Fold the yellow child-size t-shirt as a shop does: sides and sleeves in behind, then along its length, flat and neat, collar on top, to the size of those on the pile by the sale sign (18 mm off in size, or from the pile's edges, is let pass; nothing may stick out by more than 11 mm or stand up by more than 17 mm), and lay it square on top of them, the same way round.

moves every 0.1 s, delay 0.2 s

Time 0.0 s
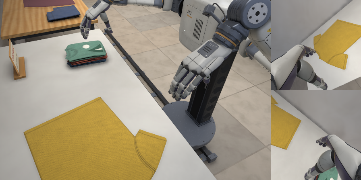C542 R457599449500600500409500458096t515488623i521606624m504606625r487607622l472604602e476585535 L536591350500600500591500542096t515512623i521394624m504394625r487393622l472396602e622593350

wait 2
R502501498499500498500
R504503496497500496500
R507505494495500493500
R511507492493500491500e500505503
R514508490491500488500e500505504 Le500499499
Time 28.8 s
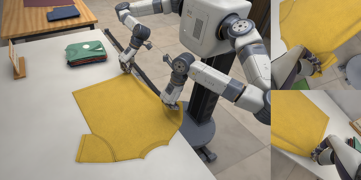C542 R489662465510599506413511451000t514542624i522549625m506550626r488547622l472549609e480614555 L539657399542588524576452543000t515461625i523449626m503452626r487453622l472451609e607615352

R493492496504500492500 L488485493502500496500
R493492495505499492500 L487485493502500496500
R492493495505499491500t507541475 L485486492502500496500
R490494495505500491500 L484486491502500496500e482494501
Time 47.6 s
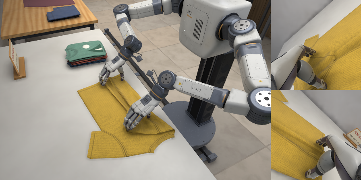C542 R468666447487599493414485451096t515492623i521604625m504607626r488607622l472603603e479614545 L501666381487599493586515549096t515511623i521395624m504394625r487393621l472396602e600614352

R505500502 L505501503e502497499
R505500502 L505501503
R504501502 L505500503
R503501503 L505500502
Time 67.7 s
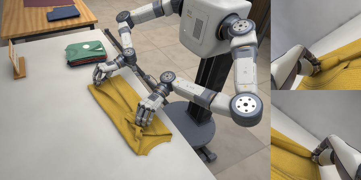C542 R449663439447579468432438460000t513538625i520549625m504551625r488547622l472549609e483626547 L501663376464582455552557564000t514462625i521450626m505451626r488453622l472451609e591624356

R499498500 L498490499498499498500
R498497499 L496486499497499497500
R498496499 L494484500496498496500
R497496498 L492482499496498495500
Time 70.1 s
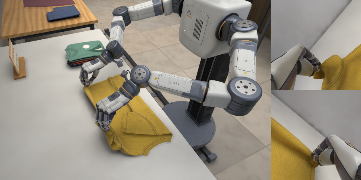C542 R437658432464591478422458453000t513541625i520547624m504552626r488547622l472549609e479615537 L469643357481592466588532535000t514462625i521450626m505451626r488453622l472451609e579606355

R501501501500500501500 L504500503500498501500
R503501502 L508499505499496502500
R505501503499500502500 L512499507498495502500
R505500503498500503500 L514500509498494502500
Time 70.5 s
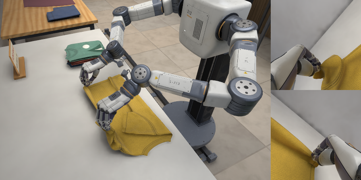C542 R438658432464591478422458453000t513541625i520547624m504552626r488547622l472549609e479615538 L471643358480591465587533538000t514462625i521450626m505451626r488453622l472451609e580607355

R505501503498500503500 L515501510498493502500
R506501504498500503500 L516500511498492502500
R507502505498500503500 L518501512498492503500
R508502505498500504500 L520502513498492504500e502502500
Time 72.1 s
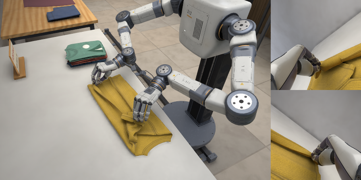C542 R449662438447579468433438459000t513541624i520547624m504552626r488547622l472549609e483625546 L500657376470581450554557562000t514462625i521450626m505451626r488453622l472451609e587622357

R502503501 L506511502503501504500
R502502501 L504509502503501503500
L502505501
hold
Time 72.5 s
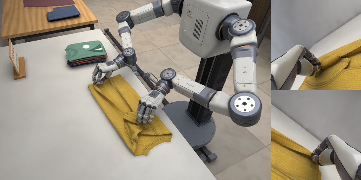C542 R449663439447579468432438459000t513541624i520547624m504552626r488547622l472549609e483626547 L502661377465582454551558564000t514462625i521450626m505451626r488453622l472451609e590623357

L500500500
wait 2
Rt504519492i500492497m500494497r500501500l500501500 Lt503479491i499511495m500505497r500498500l500498500
Rt503507497i501504501m500501499r499508500l499505500 L500499500t502491496i500501499m499497499r500492500l499494500
Rt502494499i501512501m500508499r500512500l499514501 Lt501503499i500491500m499489500r500490500l500489500
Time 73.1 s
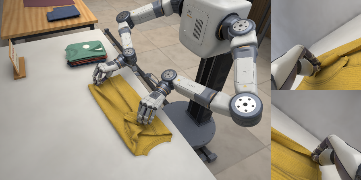C542 R450664439447579468432439459000t513541624i520547624m504552626r488547622l472549609e483626547 L503662378465582455551557564000t514462625i521450626m505451626r488453622l472451609e591624357

Rt502491500i501515501m500510500l500512500 Lt501507500i499489500m499488500r500486501l500487500
Rt502489501i500512500m500509500r500509500 Lt501509500i499489499m500490499r500491500l501491500
Rt500494501m500504500l501504499 Lt500506501i499494500m500496500l501494500
Rm500501500 Lt500502500i500498500
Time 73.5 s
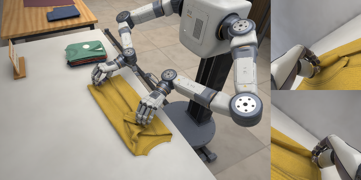C542 R450663439447579468432439459012t515533624i522560626m504561625r488560622l472562609e483626547 L503662378465582455551557564013t515467624i521439625m504439625r487439622l472438609e591624357

Ll500499500
R500499500 Lt500499500i500501500
R500498500 L500499500
R499496500501500498500 L500496499501500499500
R499493500503500495500 L500493499504500497500
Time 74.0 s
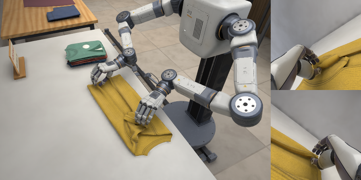C542 R450663439447579468432439459016t515531625i521562626m504562625r487563622l472564609e483626547 L503662378465582455551557564017t515469624i521438625m504437626r487438622l472435609e591624357

R498489499505500493500 L499490499506500496500
R498485499506500491500 L499486499507500495500
R498485498506500490500 L498485499508500494500
R497487498506500489500e492477494 L497486498509500493500
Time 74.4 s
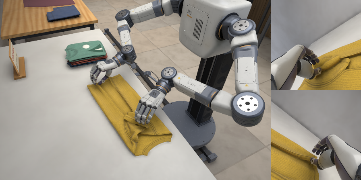C542 R449660439453584472428446456016t515531625i521562626m504562625r487563622l472564609e481621546 L503659377468586460553551567016t515468625i521438625m504438626r487437622l472435609e591621355

R496489497507500487500e492476491 L495488496510500492500
R494491497508500486500e494480489 L493490494511500491500e495486497
R493493495509500486500 L490492493512500490500
R492495495509500487500 L487493492512500490500
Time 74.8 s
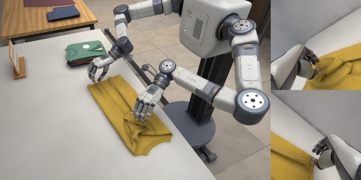C542 R448655438469593481420463452016t515531625i521562626m504562625r487563622l472564609e478612543 L502653377478594472558535573016t515468625i521438625m504438626r487437622l472435609e590616354

R492497495508500488500 L486495491511500491500
R492498495507500488500 L486496491510500493500
R494498497504500491500 L491497494507500495500
R498499498502500496500 L496498497
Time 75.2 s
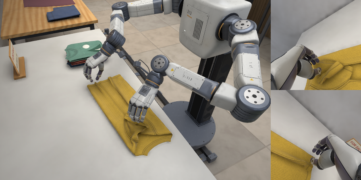C542 R446654437487599493415485449016t515531625i521562626m504562625r487563622l472564609e477607536 L497651374492599489561514578016t515468625i521438625m504438626r487437622l472435609e587613354

hold
hold
hold
B500505500
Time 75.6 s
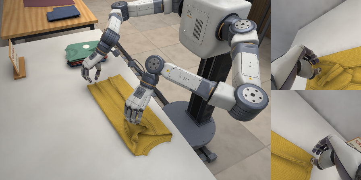C542 R445653436493600496415492449016t515531625i521562626m504562625r487563622l472564609e477606535 L495650373495600493562509578016t515468625i521438625m504438626r487437622l472435609e586612354

B500518500
B500532500
B500538501
B500533501
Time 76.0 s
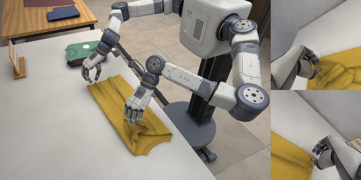C542 R446654435493600495415492449016t515531625i521562626m504562625r487563622l472564609e478606532 L496650371495600492562509578016t515468625i521438625m504438626r487437622l472435609e587613351

B500519500
hold
hold
R498500503
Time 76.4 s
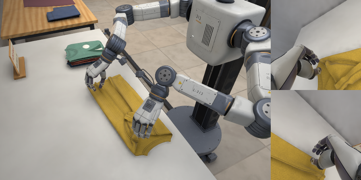C542 R453653420492600496415492448016t515531625i521562626m504562625r487563622l472564609e484606520 L503651357494600494562509578016t515468625i521438625m504438626r487437622l472435609e593613339

hold
hold
hold
hold
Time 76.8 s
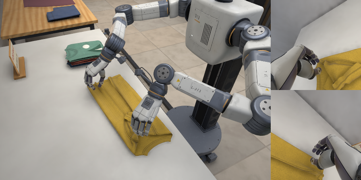C542 R452653422493600496415492449016t515531625i521562626m504562625r487563622l472564609e483606520 L502651358494600493562509578016t515468625i521438625m504438626r487437622l472435609e593613340

hold
hold
Lt499504500i500503500m500502500r500502500l500503500
Lt498513500m500503500
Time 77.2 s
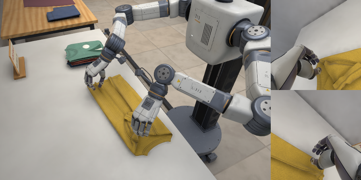C542 R452653422493600496415492449016t515531625i521562626m504562625r487563622l472564609e483606520 L502650358495600493562509578016t515468625i521438625m504438626r487437622l472435609e593613340

Lt497518501r500502500l500502500
Lt497518500
Lt498517499
Lt498513499
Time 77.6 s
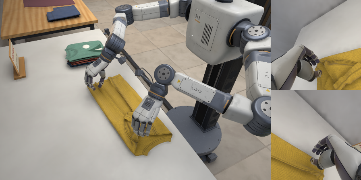C542 R452653422493600496415492449016t515531625i521562626m504562625r487563622l472564609e483606520 L502650358495600493562509578024t513479625i521441625m504440626r488439622l472438609e593613340

hold
Lt499505500
hold
hold
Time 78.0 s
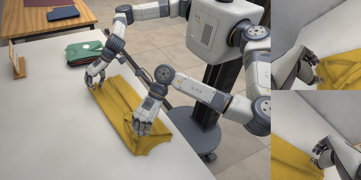C542 R452653422493600496415492449016t515531625i521562626m504562625r487563622l472564609e483606520 L502651358495600493562509578043t511498624i521441625m504440626r488440622l472438609e593613340

hold
L500500501500506500500
L500500502500511500500
L500499502500514500500
L499499502500514500500
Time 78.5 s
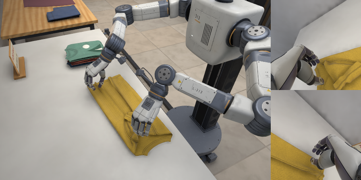C542 R452653422493600496415492449016t515531625i521562626m504562625r487563622l472564609e483606520 L502651359494600493568509573044t510499624i521441625m504440626r488440622l472438609e595612339

L499500503500515500500
L499500503500515500500
L500500503500515500500
L500499503500516500500
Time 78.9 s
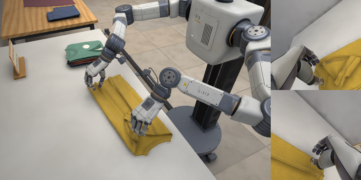C542 R452653422493600496415492449016t515531625i521562626m504562625r487563622l472564609e483606520 L501650360493600495582509557044t510499624i521441625m504440626r488440622l472438609e599611338

L499500503501516500500
L499500502501516500500
L499500502500517500500
L499499502500517500500
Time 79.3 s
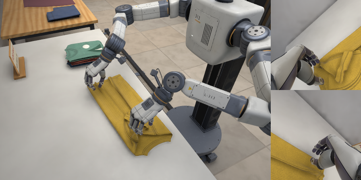C542 R452653422493600496415492449016t515531625i521562626m504562625r487563622l472564609e483606520 L501650361492600497593508536044t510499624i521441625m504440626r488440622l472438609e604610337

L499499503500517500500
L499500503500517500500e506494498
L499500503500517500500
L499500502501518499500
